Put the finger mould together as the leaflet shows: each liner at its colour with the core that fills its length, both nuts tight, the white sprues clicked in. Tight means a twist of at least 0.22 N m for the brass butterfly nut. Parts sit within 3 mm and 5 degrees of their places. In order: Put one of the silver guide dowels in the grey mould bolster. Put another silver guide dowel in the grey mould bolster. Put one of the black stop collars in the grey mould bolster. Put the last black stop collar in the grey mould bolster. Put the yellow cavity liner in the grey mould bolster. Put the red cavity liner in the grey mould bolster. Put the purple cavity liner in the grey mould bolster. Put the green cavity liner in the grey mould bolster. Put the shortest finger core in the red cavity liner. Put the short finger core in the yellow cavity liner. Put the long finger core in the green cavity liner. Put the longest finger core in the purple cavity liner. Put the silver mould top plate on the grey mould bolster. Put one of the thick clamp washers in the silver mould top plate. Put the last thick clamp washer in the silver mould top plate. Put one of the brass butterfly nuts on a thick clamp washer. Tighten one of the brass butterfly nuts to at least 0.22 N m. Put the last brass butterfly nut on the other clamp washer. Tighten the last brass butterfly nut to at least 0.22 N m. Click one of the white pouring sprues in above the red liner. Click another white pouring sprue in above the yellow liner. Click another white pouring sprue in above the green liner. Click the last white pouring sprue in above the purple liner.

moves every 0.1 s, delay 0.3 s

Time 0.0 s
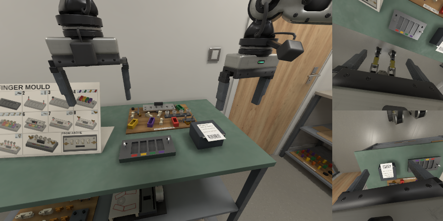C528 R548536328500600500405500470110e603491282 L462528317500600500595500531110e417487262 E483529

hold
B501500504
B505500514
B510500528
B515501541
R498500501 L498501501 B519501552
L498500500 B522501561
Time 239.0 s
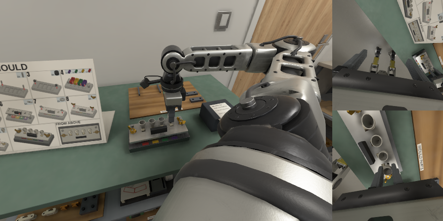C539 R503580338500600501487499599022e576523335 L415524277500600500558500581110e412483206 E447540

R499505500
R499506499
R499506499
R499503500
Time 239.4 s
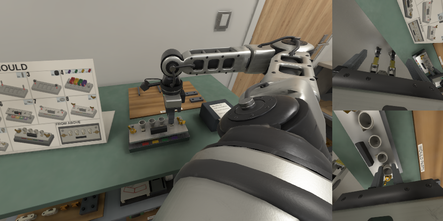C539 R503583338500600501487499599022e575524335 L415524277500600500558500581110e412483206 E447540

R500501500
hold
hold
R500500500
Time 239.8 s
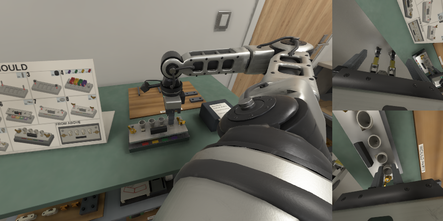C539 R503583339500600501487499599022e575524335 L415524277500600500558500581110e412483206 E447540

hold
hold
hold
R500500500500500500514
R500500500500500500509
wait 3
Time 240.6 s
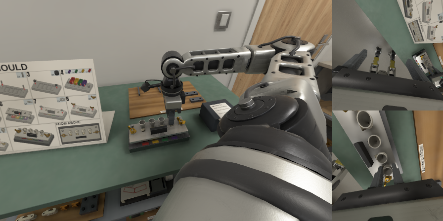C539 R503583339500600501487499599036e575523335 L415524277500600500558500581110e412483206 E447540

hold
R500493500
R500484500
R500473500
R498465500
R496465499
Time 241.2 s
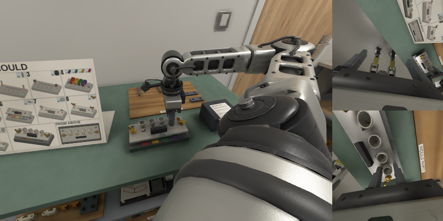C539 R503582339500600501487499599031e575523335 L415524277500600500558500581110e412483206 E447540

R494468498499500500540
R490472497499500500540
R486476496500500500540
R482482495500500500529
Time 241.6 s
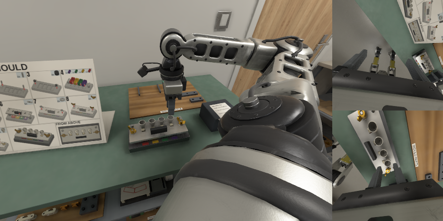C539 R502567338500600501487499599031e573526337 L415524277500600500558500581110e412483206 E447540

R479488494e468510516
R477492494e470501513
R475494493e471497511
R467498490e462496511
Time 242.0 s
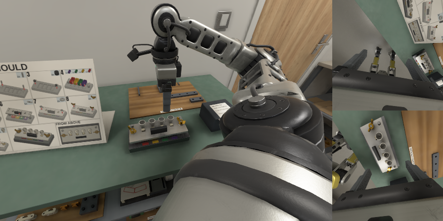C539 R496557336499600500487500599100e559532344 L415524277500600500558500581110e412483206 E447540

R460501488e456495510
R461503489e461493507
R467504491e470491504
R480504495e483493502
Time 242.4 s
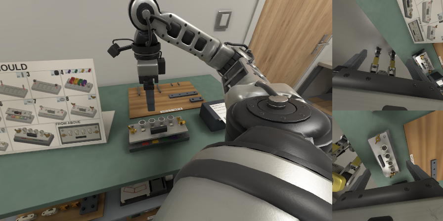C539 R485555333500600500487500599100e548532347 L415524277500600500558500581110e412483206 E447540

R491503498e494496501
Re498498500
hold
hold
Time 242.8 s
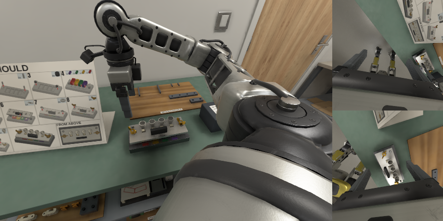C539 R471557329500600500487500599100e535529349 L415525277500600500558500581110e412483206 E447540

hold
hold
hold
hold
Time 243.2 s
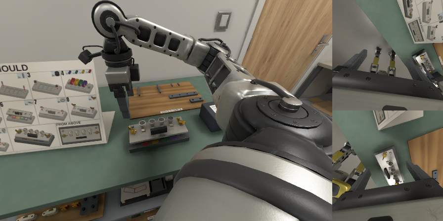C539 R470557329500600500487500599100e534529349 L415525277500600500558500581110e412483206 E447540

hold
hold
hold
hold
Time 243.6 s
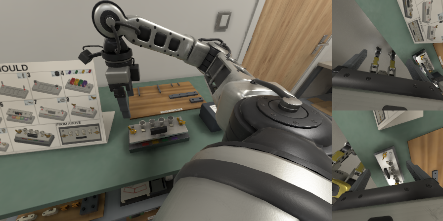C539 R470557329499600500487500599100e535529349 L415525277500600500558500581110e412483206 E447540

hold
hold
hold
hold
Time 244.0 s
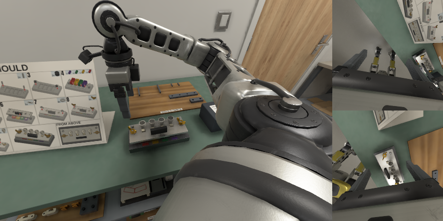C539 R470557329499600500487500599100e535529349 L415525277500600500558500581110e412483206 E447540

done
